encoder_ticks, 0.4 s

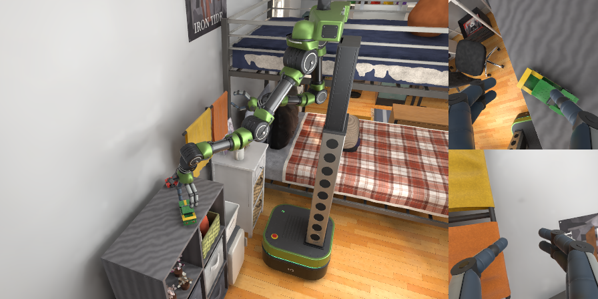R joints -51 -17 122 -45 -51 47, 475 49 1238, 92 25 31, -30 -8 95, 50, tips 0 -34 146, 12 33 147, -12 33 147. L joints 59 39 57 24 -85 90, 427 782 1064, -15 30 -94, 86 -42 -27, 87, tips 0 53 145, 12 -52 146, -12 -52 146. Torso joints 816. Camera -140 1653 1985, 33 -77 -54, -93 -38 -3
1468,1850,3434,1542,1471,2583,50,0,-34,146,12,33,147,-12,33,147,2717,2497,2700,2318,1078,3071,87,0,53,145,12,-52,146,-12,-52,146,816

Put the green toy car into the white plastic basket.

1468,1851,3434,1542,1471,2583,50,0,-34,146,12,33,147,-12,33,147,2693,2461,2747,2292,1188,3294,87,0,53,145,12,-52,146,-12,-52,146,816
